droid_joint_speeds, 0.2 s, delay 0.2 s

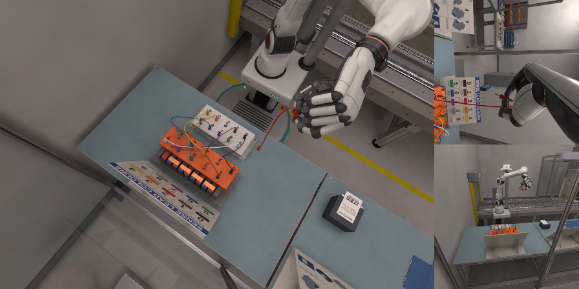R joints -40 0 74 153 -79 -160, 605 196 596, 44 -62 -65, 85 51 9, 0, tips 26 51 155, 26 77 157, 9 64 89, -14 61 79, -31 60 72. Torso joints 525. Base. Camera 943 160 1113, -32 -14 -94, -53 85 5

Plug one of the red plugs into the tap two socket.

[-0.10, 0.02, 0.06, -0.02, 0.12, -0.02, 1.00, 0.000, 0.000, 0.000, 0.000, 0.000, 0.000, 0.000, 0.000, 0.000, 0.000, 0.000, 0.000, 0.000, 0.000, 0.000, 0.000, 0.000, 0.000, 0.00]
